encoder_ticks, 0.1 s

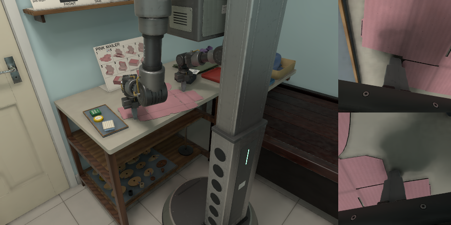R joints 14 -2 -6 64 4 -78 15, 489 -209 12, 0 0 -100, -21 -98 0, 0. L joints 0 3 -7 82 -20 -82 14, 398 211 12, 1 0 -100, -21 -98 0, 0. Torso joints 945. Base. Camera -576 684 676, 69 -50 -52, -60 -80 -3
2211,2020,1976,2778,2090,1155,2219,0,2053,2078,1964,2985,1825,1120,2213,0,945,0,0,2048

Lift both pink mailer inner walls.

2207,2020,1971,2785,2093,1152,2222,0,2055,2077,1961,2983,1826,1119,2214,0,945,0,0,2048
